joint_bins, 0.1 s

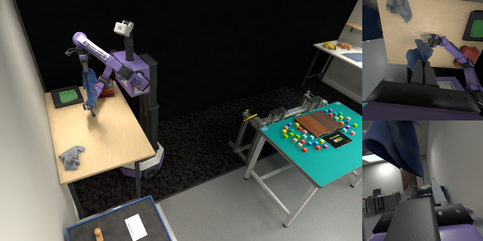R joints 23 17 125 90 2 -49 -120, 444 121 1052, 14 85 52, 99 -16 0, 44. L joints 140 30 83 82 73 147 -13, 423 119 1365, 0 0 -100, -21 -98 0, 8. Torso joints 810. Base. Camera 761 1651 2219, -47 -60 -65, -83 56 8

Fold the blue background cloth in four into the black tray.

130 126 127 128 127 131 128 119 128 128 128 128 128 128 128 11 128 128 128 128
